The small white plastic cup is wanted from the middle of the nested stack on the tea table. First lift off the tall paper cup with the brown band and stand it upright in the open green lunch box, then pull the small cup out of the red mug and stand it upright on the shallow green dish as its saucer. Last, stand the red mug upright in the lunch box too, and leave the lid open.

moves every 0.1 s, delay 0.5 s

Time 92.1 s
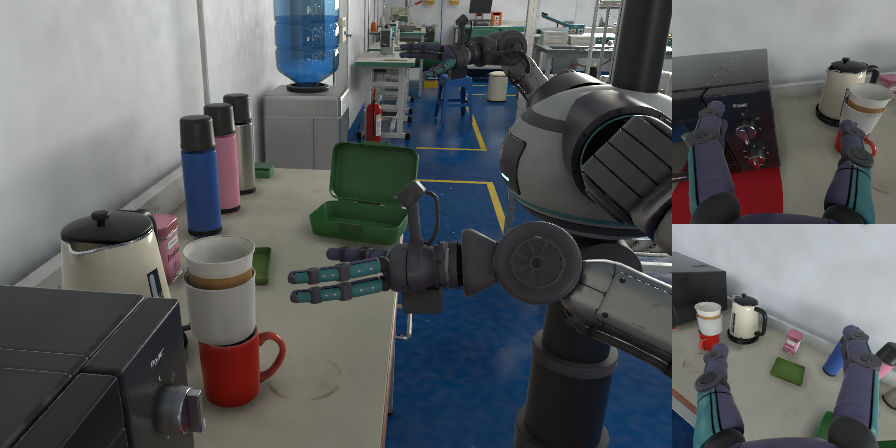C520 R535525519405511471469469590083t500450596i508549597m492549597e614561531 L497551365404515525527515595083t500550596i508451597m492451597e588559337

hold
R496502497500500499500t500504500i500496500m500496500
R490505493499500498500t500507500i500493500m500493500
R480509489499500496500t500510500i500490500m500490500
R468512486498500493500t500511500i500490500m500490500
R466513484498500493500t500509500i500489500m500489500
R472511483499501495500t500507500i500489500m500489500
R477509483499501496500t500505500i500489500m500489500
R478509483499500496500t500505500i500489500m500489500
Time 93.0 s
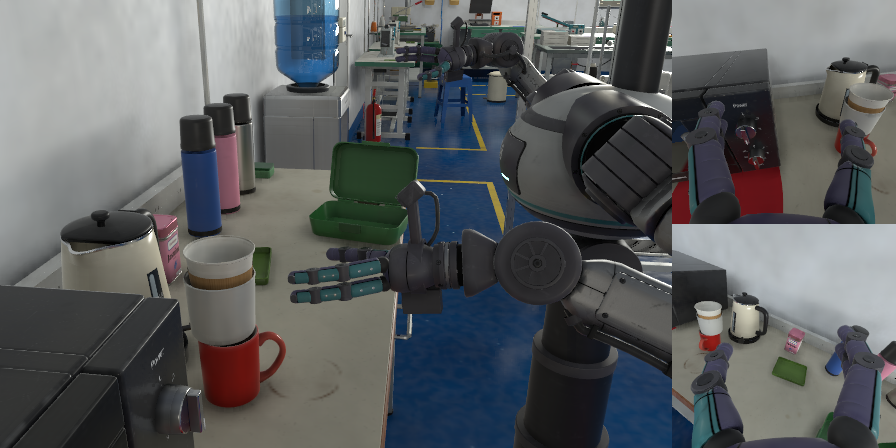C520 R532527517405513471469470590077t500455596i508544597m492544597e613560531 L497551365404515525527515595083t500550596i508451597m492451597e588559337

R479509482499500496500t500506500i500489500m500489500
R481509479499500495500t500507500i500495500m500495500
R482508477498500495500t500508500i500495500m500495500
R482508477498500496500t500508499
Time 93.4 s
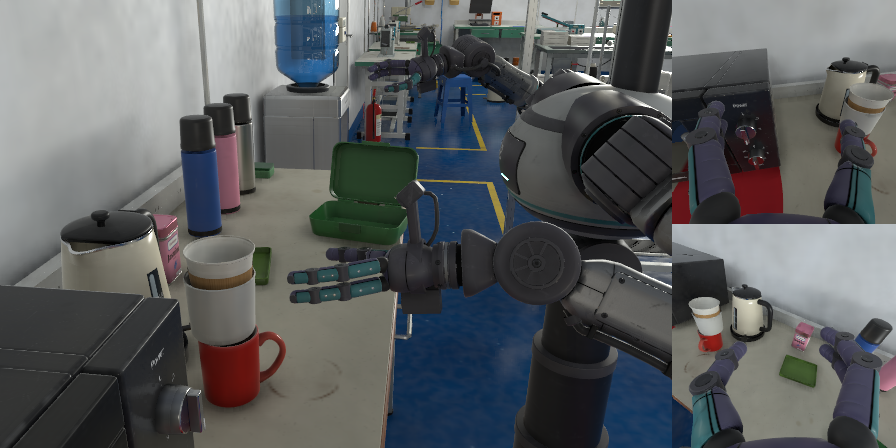C520 R518532510406521472467475591054t500466597i508531597m492531597e606550538 L496551365404515525527515595083t500550596i508451597m492451597e588559337

R484509476499501496500t500504499
R488509475499501496500t500505500
R491508475498500496500t500507498i500494498m500494498
R491508475498500496500t500501500i500499499m500499499
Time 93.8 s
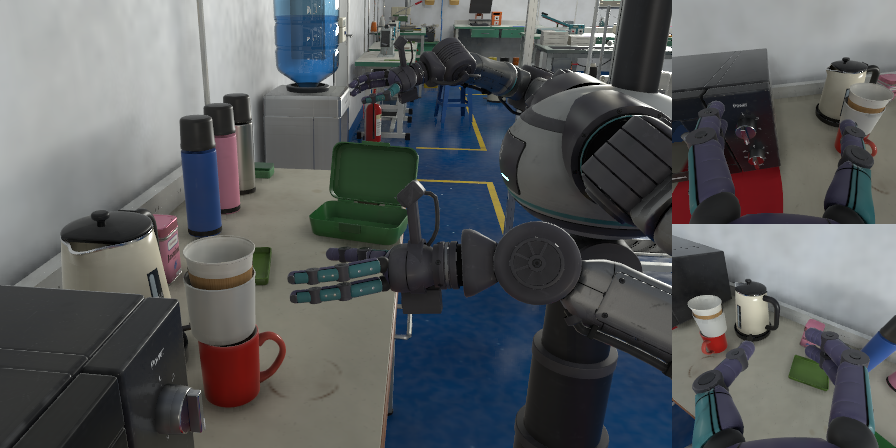C520 R508537500408527471465480592036t500474597i508521597m492521597e593538542 L497551365404515525527515595083t500550596i508451597m492451597e588559337

R489511471499500494500t500502499i500498499m500498499
R487514464498500492500t500499501i500502501m500502501
R482517460498501492500
R474518461498501492500e449491471
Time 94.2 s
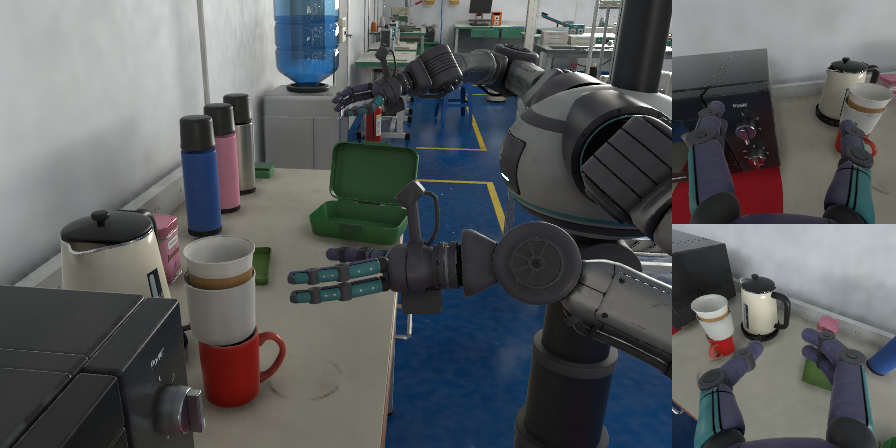C520 R503540490410532471465483592028t500479596i508519597m492519597e583531542 L496551365404515525527515595083t500550596i508451597m492451597e588559337

R469517462497500491500i500501500m500501500e453496467
R469517462497500491500e458499464
R469517462498500491500
R469517463498500492500
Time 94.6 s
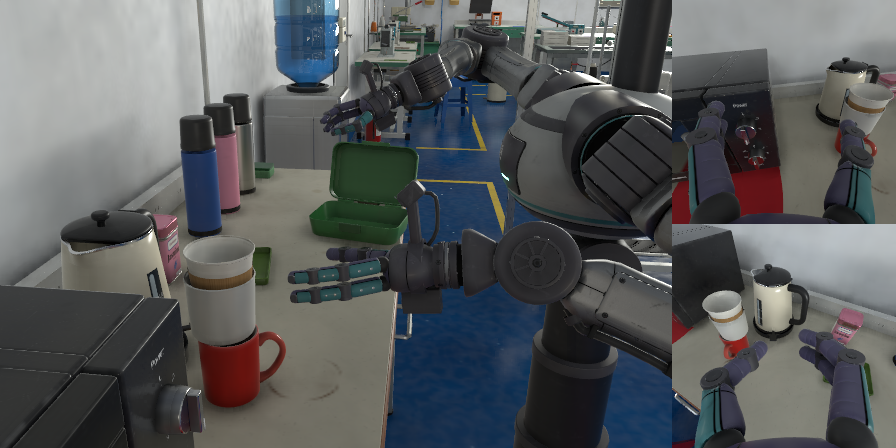C520 R498546476413540470463489592024t500481596i508517597m492517597e567523537 L496551365404515525527515595083t500550596i508451597m492451597e588559337

R470517464498501492500
R471516466498501492500
R476512472498500494500
R484509481498500496500
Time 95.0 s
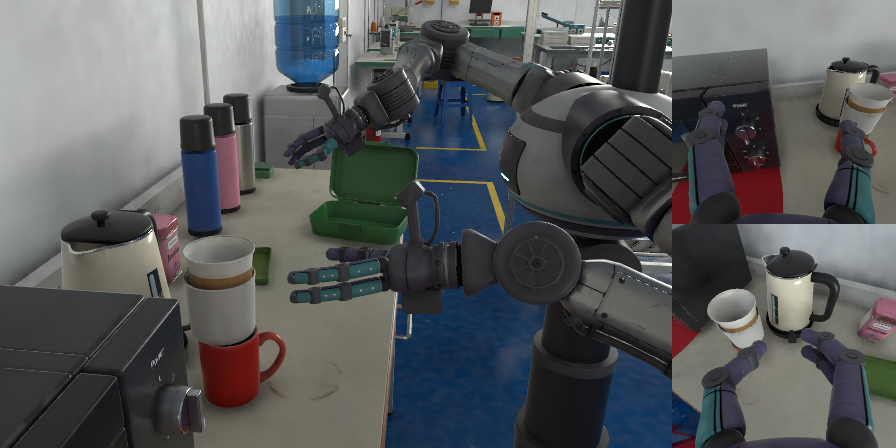C520 R484554459419550469463498593026t500481596i508518597m492518597e546520523 L496551365404515525527515595083t500550596i508451597m492451597e588559337

R491505490499500498500
hold
hold
R500499500
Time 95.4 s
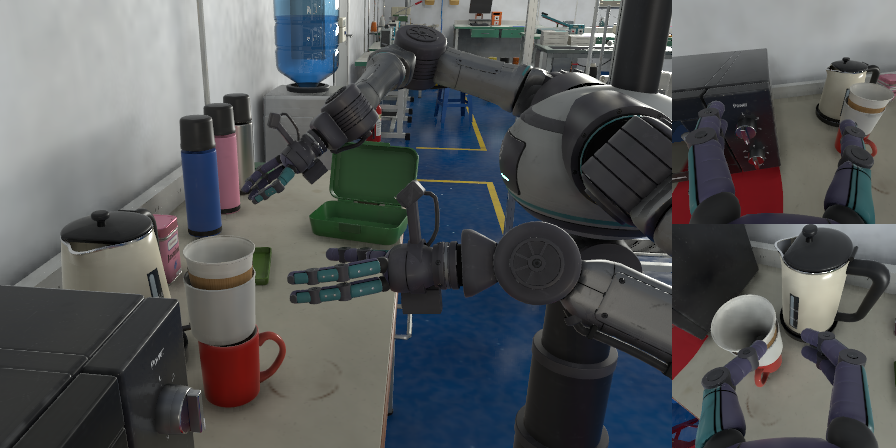C520 R471561444425558468464505593026t500481596i508518597m492518597e533522505 L496551365404515525527515595083t500550596i508451597m492451597e588559337

hold
R499501500
R497505499
R495509497
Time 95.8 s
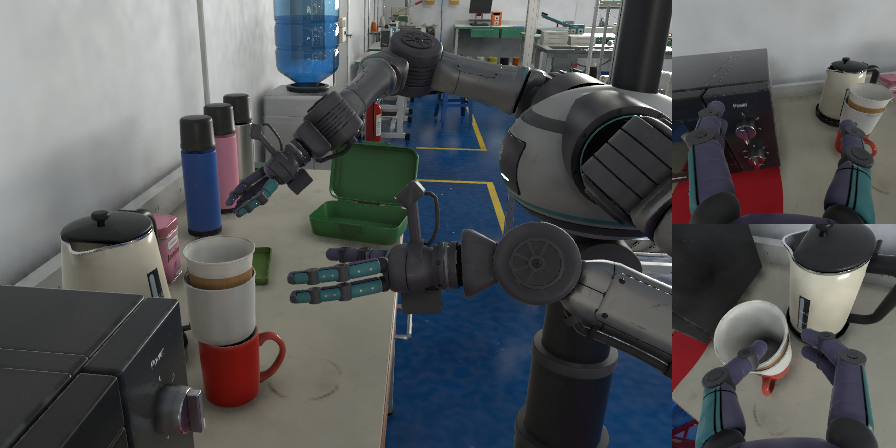C520 R468563440427560467464507593026t500481596i508518597m492518597e530523498 L496551365404515525527515595083t500550596i508451597m492451597e588559337

R492514496
R489518495
R488519494
R488517495
R491513496
R495509497
